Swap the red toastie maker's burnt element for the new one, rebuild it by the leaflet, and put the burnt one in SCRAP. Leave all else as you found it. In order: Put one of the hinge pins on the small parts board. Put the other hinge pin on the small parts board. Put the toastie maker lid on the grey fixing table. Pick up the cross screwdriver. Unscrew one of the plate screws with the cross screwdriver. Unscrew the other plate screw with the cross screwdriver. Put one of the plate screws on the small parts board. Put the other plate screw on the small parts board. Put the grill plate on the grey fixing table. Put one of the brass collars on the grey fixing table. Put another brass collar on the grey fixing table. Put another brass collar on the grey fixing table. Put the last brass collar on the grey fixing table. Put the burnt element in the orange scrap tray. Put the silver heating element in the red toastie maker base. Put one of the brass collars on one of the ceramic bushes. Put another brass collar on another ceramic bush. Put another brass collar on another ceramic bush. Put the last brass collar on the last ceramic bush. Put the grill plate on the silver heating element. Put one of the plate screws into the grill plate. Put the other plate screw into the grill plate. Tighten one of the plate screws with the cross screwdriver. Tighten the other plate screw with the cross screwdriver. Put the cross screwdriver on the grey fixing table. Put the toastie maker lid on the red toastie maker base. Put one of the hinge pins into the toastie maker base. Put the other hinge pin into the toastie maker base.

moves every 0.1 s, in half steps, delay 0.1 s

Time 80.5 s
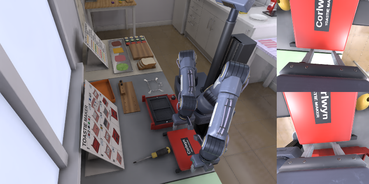C544 R554712392499600505402501479061e564638465 L567712333500600502598500522060e595611393

R506500489
R506500489 L497502520
hold
R506496489
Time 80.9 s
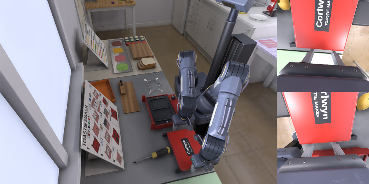C544 R554713392499600505402500479061e564638464 L567712333499600501598500522060e595611393

L498502518
hold
hold
L497502520
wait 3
L496502518
R505496491 L496502516
R505496495 L498502512
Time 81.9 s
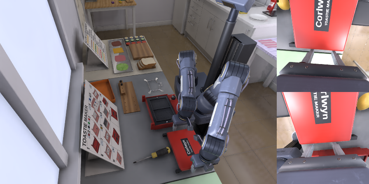C544 R554714392499600505402500479061e564638464 L567712333500600501598500522060e595611392

R504496501 L501500510
R503496505 L501500504
R503496506 L500498500
R501496508 L500498498
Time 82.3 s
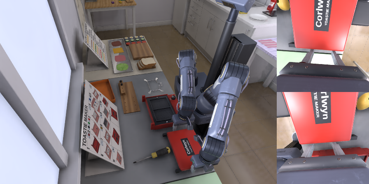C544 R554713392499600503402500479060e564637466 L567713333499600504598500521060e594611392

L502498498
hold
hold
hold
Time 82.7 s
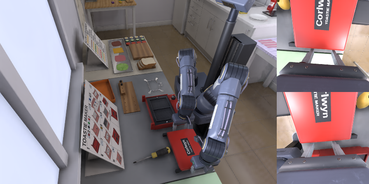C544 R554713393500600503402500479060e564636466 L567713333499600504598500521060e594612391

R501496504 L502494500
R501484504e502488498 L502484500e498488498
R502470502e503474496 L502468502e498472498
R502454500e501462496 L502454502e500458500
R502446502e500458498 L502446502e502456500
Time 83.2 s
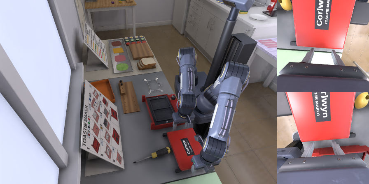C544 R554709393500600503402500479060e564631466 L567708333499600504598500521060e595607391

R500444502e500456500 L502444502e502454500
R501452504e500458498 L502450502e498456500
R501458504e501460496 L500456502e496458497
R502456502e500460498 L500456502e498458498
